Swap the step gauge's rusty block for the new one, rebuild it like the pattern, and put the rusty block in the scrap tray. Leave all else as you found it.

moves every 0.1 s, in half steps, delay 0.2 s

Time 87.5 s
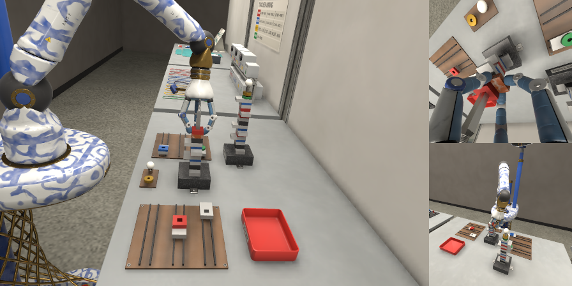C525 R494584450502597474583513554027t500475646i513507643m479514647e429484436

R500434500
R500424500498500501500
R500422500m517485489
R500422500
R497422499
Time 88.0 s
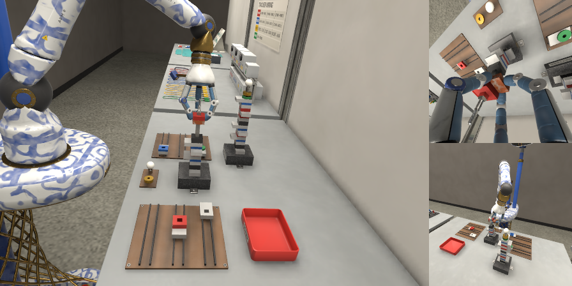C525 R494570450502596472583514555027t500475646i513507643m479514647e424481433

R495426496t500516493i492495496m516484490
R487440475
R476462452
R467510431
R462554423
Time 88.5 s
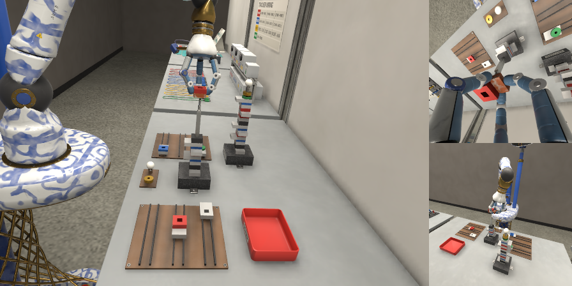C525 R492552447502596472582514555027t500475646i513507643m479514646e417477429

R463582427m515483490
R465592432
R468598438
R470598441
R471598443
